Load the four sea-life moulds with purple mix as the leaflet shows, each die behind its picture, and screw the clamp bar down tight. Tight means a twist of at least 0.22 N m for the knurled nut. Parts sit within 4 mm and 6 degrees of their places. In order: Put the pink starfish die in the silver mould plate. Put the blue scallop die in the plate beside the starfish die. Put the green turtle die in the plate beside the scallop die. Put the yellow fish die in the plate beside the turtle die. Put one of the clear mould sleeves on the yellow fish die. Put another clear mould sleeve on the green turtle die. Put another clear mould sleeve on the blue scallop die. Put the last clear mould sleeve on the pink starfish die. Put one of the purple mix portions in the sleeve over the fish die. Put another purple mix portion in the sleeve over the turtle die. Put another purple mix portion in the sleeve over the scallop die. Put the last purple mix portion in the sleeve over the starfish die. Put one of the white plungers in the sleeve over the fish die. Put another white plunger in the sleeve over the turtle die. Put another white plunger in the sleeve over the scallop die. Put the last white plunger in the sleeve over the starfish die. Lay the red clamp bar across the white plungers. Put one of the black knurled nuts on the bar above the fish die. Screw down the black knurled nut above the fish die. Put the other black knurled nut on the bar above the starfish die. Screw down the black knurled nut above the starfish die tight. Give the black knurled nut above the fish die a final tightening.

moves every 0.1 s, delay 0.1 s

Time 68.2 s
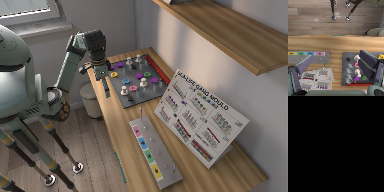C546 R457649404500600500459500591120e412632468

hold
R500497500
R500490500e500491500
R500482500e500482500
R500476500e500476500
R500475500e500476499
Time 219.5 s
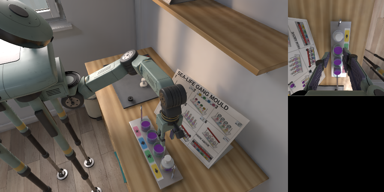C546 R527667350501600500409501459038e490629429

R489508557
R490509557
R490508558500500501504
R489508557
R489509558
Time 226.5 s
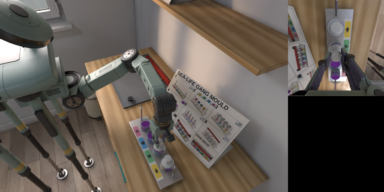C546 R522682353500600500409500459028e490633437

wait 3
R500501500
R500503501
R500504501
R500505500
R500505500
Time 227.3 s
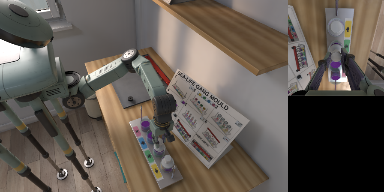C546 R522683354500600500409500459028e490634437

R500505500
R500505500
R500506500
R500506500
R500505500
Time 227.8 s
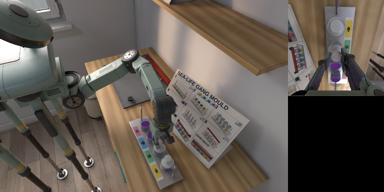C546 R522686353500600500409500459028e491635438

R500503500
R500502500500500500514
R500500500500500500510
hold
hold
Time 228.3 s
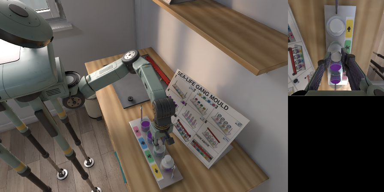C546 R522688353500600500409500459032e491636438

hold
hold
hold
R500490500
R500478502
R498463506
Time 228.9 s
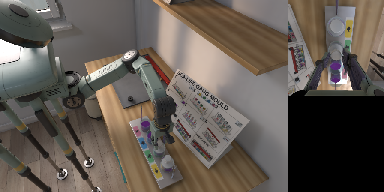C546 R522685354500600500409500459038e491635438

R497455512
R493462525
R490476539
R488490550
R487499555
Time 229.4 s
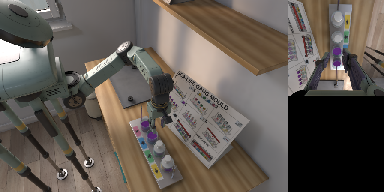C546 R519668366500600500409500458038e484628445

R486504557
R486506556
R486506556
R486506556
R486506557e467518540
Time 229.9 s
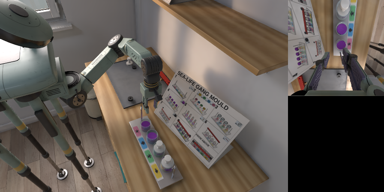C546 R511669395501600500409500459038e470631469

R486506555
R487506556e458509532
R486506556501500501505e451500528
R486506556e451502525
R486506557e449500521
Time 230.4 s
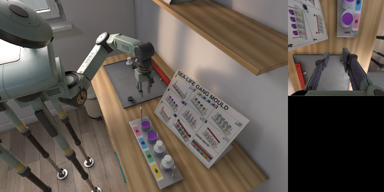C546 R504672424500600500409500459040e449637488

R486505557e451504518
R486505556e453504514
R487505555e456505511
R487505555e456496505
R486505556501499500503e458500504
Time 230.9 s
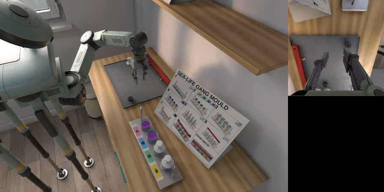C546 R497675454500600499409500459043e424640497

R486505556e464504503
R487505554500500500500e467498499
R487505555e470498498
R486505555501500500503e476505500
R486506556501500500503
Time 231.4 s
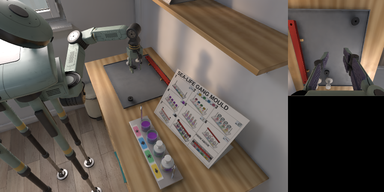C546 R489678483500600499409500458044e404639497

R487506556501500500497e481501498
R487505556e484495496
R486504555e489497497
R486505555
R487507555
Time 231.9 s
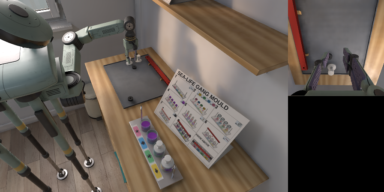C546 R482681513500600499409500458043e396641497

R488510554
R489517550
R490523544
R493524532
R496521521
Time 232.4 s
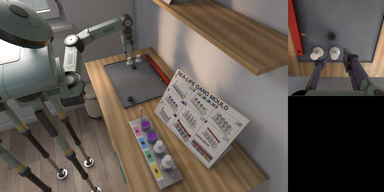C546 R475689538500600499409500458043e396646499

R499514511
R500507505
hold
hold
hold
R500506499
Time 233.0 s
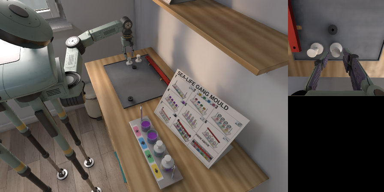C546 R474694543500600500409500458043e397650499

R500511499
R500515500
R501513500500500500481
R501508500
R501503500
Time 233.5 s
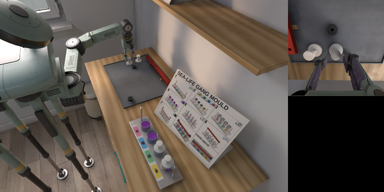C546 R474699543500600500409500458042e396652500

hold
hold
hold
R500500500500500500493
R500500500500500500504
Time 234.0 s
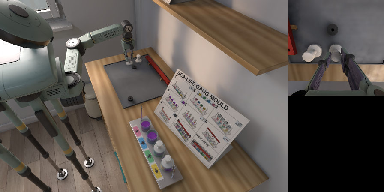C546 R474700543500600500409500458028e396653500

hold
hold
R501491498
R502481493
R504470482
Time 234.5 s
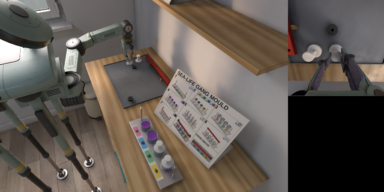C546 R475698542500600500409500458028e396652500

R507466470
R509470459
R511479451
R512486448
R512488446
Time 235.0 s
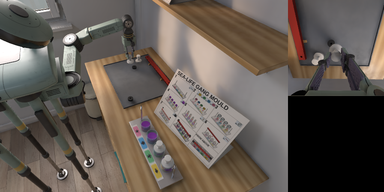C546 R478684526500600501409500458028e395644498

R512488446
R512489446
R513489445
R513490447
R512490447
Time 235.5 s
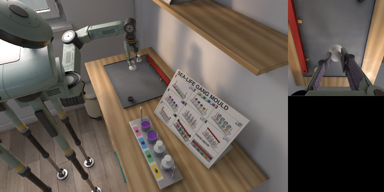C546 R485678498500600501409500458028e397638496

R512489447
R513489447
R513489445
R513490445
R512489447e530493497
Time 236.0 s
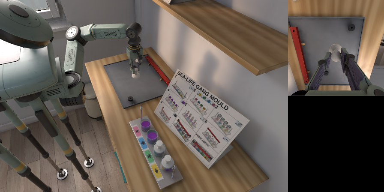C546 R491672470500600501409500458028e407630494

R513489446e534495497
R513490447e538498496
R512490447e541498493
R512489447e541495489
R512489447e544497487
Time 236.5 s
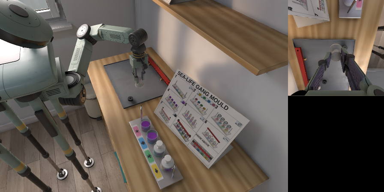C546 R498667441500600501409500458028e425627491

R512488445e546496483
R513489446e549501481
R513490447e545497476
R512492447e545499473
R512494446e543499470
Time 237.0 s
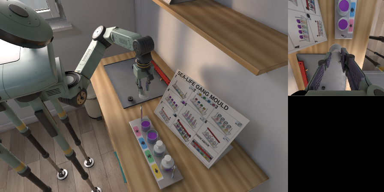C546 R504661414499600501409500458028e450625481

R512500446e541500468
R512509448e541508468
R511518451e538512470
R511527454
R509534461
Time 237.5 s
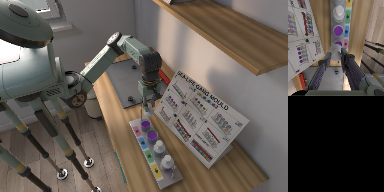C546 R510663386499600501409500458028e472627463

R507538469
R505535480
R503528489
R501516496
R501507499
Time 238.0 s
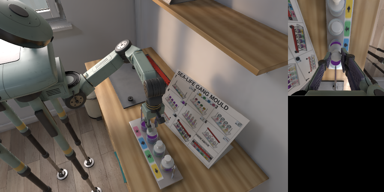C546 R514680371500600501409500458028e481631454

hold
hold
hold
R500501500
R500502501
R499504501
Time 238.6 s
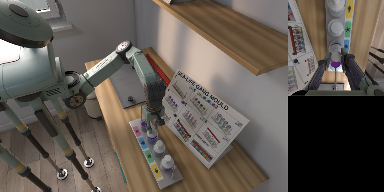C546 R514682371500600500409500458028e482632455

R500505500
R500505500
R500505500
R500505500
R500505500
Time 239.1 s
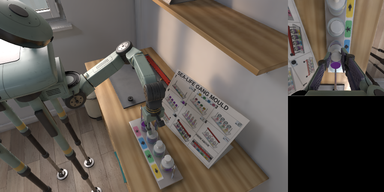C546 R514685371500600500409500458028e482633455

R500506500
R500506500
R500505500
hold
R500501500500500500515
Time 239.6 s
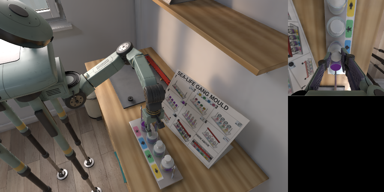C546 R514688371500600500409500458028e482635455

R500500500500500500510
R500499500
hold
hold
hold
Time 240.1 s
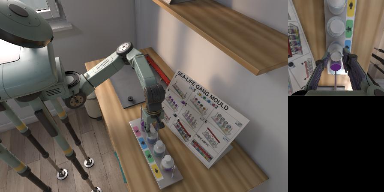C546 R514687371500600500409500458038e482635455

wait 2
R500490500
R499478501
R499463505
R499455510
R498459524
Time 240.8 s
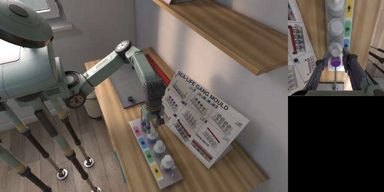C546 R514679372500600500409500458038e481631455

R496472538
R494488549
R493499555
R493505558
R494506557
